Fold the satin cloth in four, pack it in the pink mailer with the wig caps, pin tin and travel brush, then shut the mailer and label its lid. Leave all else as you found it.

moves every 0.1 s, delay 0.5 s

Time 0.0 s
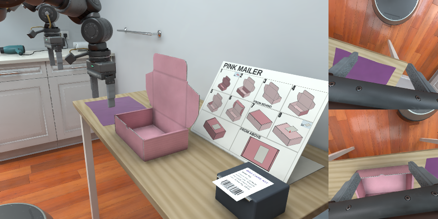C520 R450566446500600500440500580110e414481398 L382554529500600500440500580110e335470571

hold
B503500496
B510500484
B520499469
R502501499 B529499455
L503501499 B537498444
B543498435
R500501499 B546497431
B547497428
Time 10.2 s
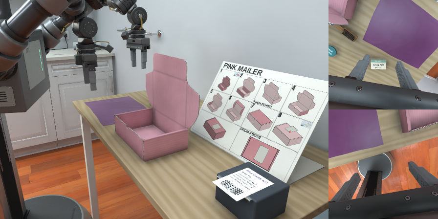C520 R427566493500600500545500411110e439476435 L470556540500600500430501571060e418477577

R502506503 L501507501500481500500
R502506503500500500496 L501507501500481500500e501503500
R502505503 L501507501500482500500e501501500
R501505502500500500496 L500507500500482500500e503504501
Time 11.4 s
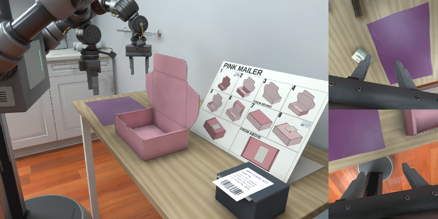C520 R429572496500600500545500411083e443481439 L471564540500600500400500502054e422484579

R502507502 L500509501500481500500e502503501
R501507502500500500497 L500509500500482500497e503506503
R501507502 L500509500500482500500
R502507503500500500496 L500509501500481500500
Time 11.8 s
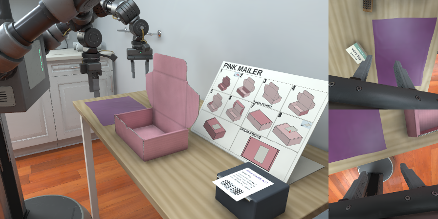C520 R430575497500600499545499411075e444483442 L472568540500600500404500472050e424487580

R502507502 L500509501500481500500
R502507502500500500496 L501510500500481500497
R502508501 L501510500500481500500e503506502
R502508502 L501510500500481500500e501502500
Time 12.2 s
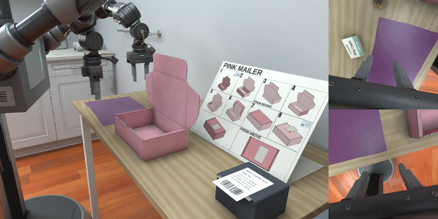C520 R430578498500600499545499411068e446485443 L472572541500600500415500447047e425489581

R501508502 L500510501500482500500e501503499
R500508503500500500497 L500510500500483501500e503507500
R500508503500500500507 L501510500500483502500
R501508503 L502510499500483502500
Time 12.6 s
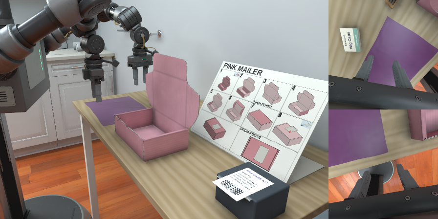C520 R431581499500600499545499410060e447487444 L472575541500600500430500428044e427492582

R501509502 L503511497500483502500
R502509501500500500497 L503511495500483502500
R502509501501500500507 L503511495500483502500
R502508502501500500505 L504511495500483502500e504506491
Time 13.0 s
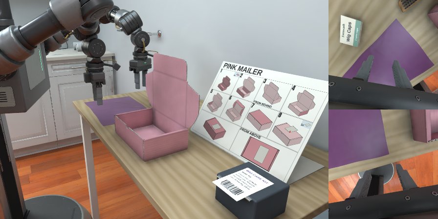C520 R432585500500600499545499410057e448490447 L472580541499600500454499411044e428495581

R502508502 L506512495500483502500e503505490
R502509502500500500507 L506512494500483502500
R502510502 L505513494500483502500
R502510502 L506512494500483502500
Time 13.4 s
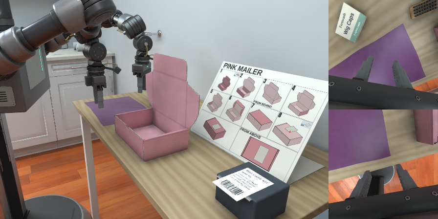C520 R432589501500600499545499411057e450493448 L474585540496600499478498402044e431500580

R502510502 L506512493500483502500
R502510502500500499497 L507512492500482501500
R501510502 L506513492500482501500
R501510503500500500500 L506513493500483502500
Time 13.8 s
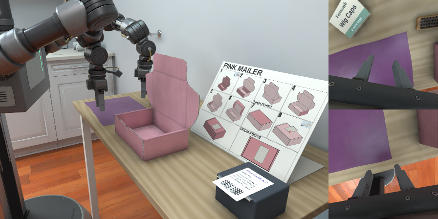C520 R433592501500600500545500410050e451497449 L476590537493600498503498400044e433504576

R501511503 L506513492500483502500
R502511502500500500497 L507514491500483502500e503510487
R502511501 L507513491500483502500
R501511501 L507512491500483502500
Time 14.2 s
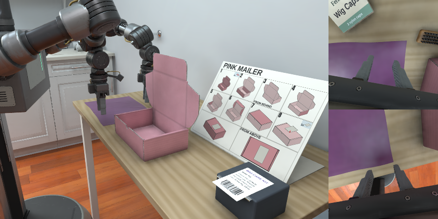C520 R434596502500600500545500411047e452499451 L478594535491600496525498403044e435509573

R501508501 L505510493500488501500
R501503501
L500501500500499500500
hold
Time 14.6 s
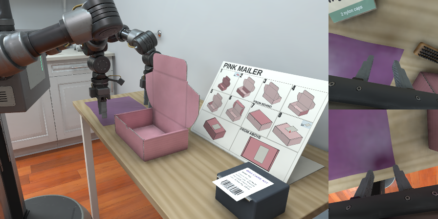C520 R435601503500600500545500411044e454503453 L481600532490599493548499412044e436515568

hold
R500502500 L500502500
R500504500 L501504500
R499506500 L500505500
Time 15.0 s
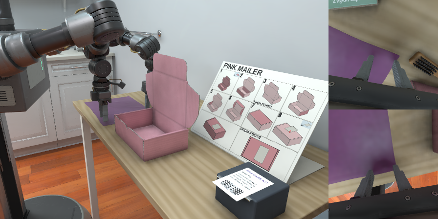C520 R435604504500600500545500411044e454505454 L483604529489599492562500422044e437519564

R499506500 L500505500
R499506500 L500505500
R500505500e499501502 L500506500
R500505500 L500506499
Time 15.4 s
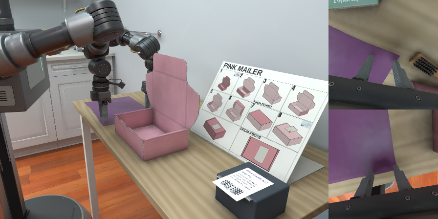C520 R435604504500600500545500411044e454506454 L483604529489599492562500422044e437519564

R500504500 L500505500
R499503500 L500502500
hold
hold
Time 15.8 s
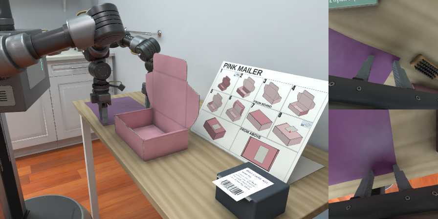C520 R435607504500600500545500411044e455508454 L483606529489599492562500422044e437521564

hold
R500502501500500500493 L499502501500500500494
R499502502500500500490 L498502502500500500490
L498502503
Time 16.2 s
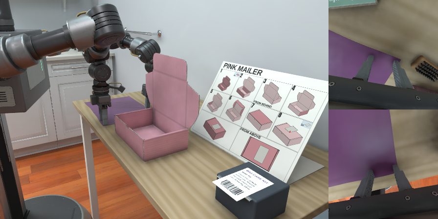C520 R435608504500600500545500411044e455508455 L483608529489599491562500422044e438522564

R499502502499500500492 L498502503500500500490
R499502503
R499502503500500501495 L499502502500500501492
R498502503 L498502503
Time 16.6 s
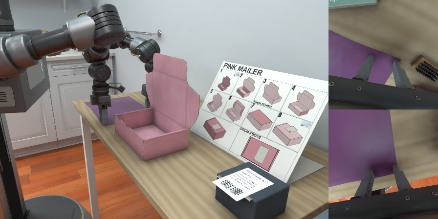C520 R435608504500600500545500410036e455508455 L483608529489599491562500422044e438522565

R498502503500500500494 L498502503500500500495
R498502504
R498502504500500500495 L498502503500500500494
R499502503 L498502503
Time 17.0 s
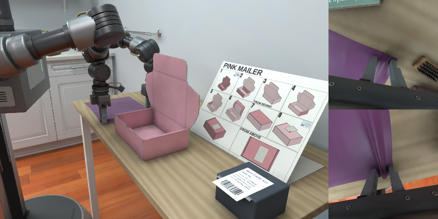C520 R434608505500600500545499410021e455508456 L482608530490599491562500422022e438522567

R499502502500500500497 L498502503500500501497
R498502503 L498502503
R498502503500500500495 L498502503500500500495
R499502503 L498502503
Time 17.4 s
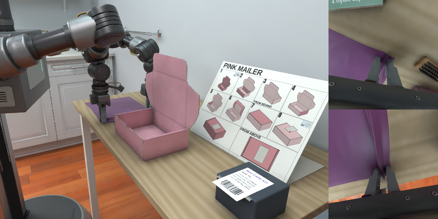C520 R434608506500600500544500410010e454508458 L482608531490599491562500422009e438521568

R499502503 L498502503
hold
hold
R499502501 L500502501
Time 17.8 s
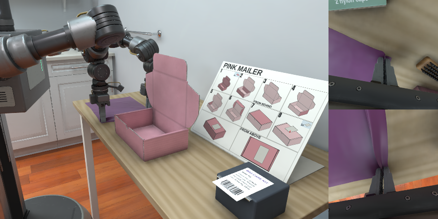C520 R433608507501600500544499410002e454508458 L481608532489599491562500422002e438521570

hold
hold
R498494503 L499495502
R496487505 L498487504
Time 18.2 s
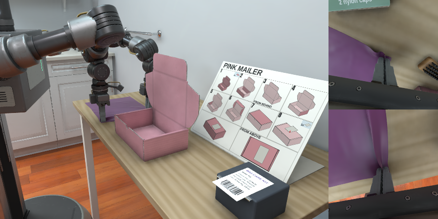C520 R433608508501600500544499410002e454508459 L480608532489599491562499422002e437521571

R495481506 L497482504
R494481506 L496482504500501500500
R494481508500502500500 L495483504500504499500
R494483509500504501500 L496484504500507498500
R493483511500505501500 L495485505499509498500
R492483512500506500500 L494485505499510498500
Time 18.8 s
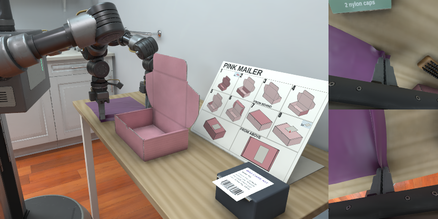C520 R432604509500600500545500410002e453505460 L480604534490599491562500422002e437518573

R490484514500506500500 L494485505499510498500
R490484515500505500500 L494486505499509498500
R489484516500505500500 L493486506499509498500
R489485515500505500500e489487514 L493487506499509498500e493485512
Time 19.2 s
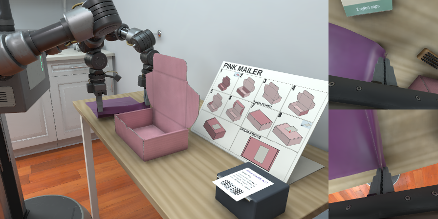C520 R430597512500600500541500409002e451501461 L478598535491599492557498418002e436514576

R493491510 L496491504500506498500
R497497504500501500500 L498497501
R500500500
hold
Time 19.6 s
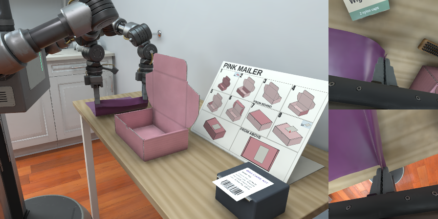C520 R425589519500600500533500406002e447495467 L475591537493599491544495410002e433507582

hold
hold
hold
hold
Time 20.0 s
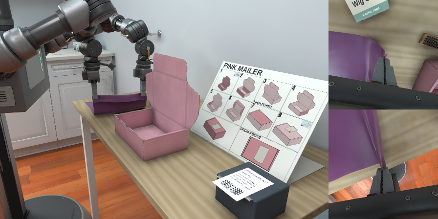C520 R423587522500600500530500405002e445493469 L474589538494599492539494408002e432504584

hold
hold
hold
B500500508
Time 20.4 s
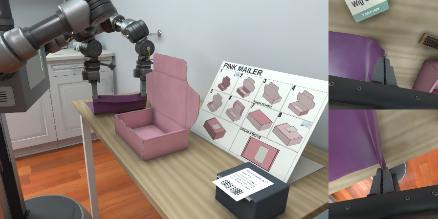C520 R423587521500600500530500405002e445493469 L474589538494599492539495408002e432504583

B500500523
B500500541
R499500503 L499500503 B500500555
B500500563
B500500566
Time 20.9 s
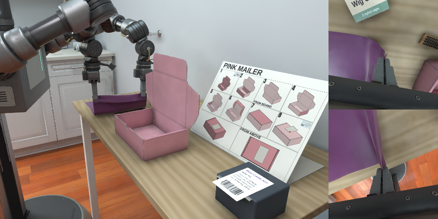C520 R423587522500600500531500405002e445493470 L474589538494599492539495408002e431504584

B500500564
B500500556
B500500544
B500500528
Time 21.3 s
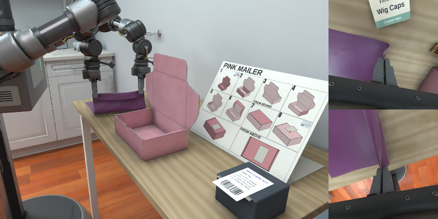C520 R420587533500600500543500410002e448493487 L468589557495599491551495414002e418504598

B500500512
R501500498 L501500498
hold
hold
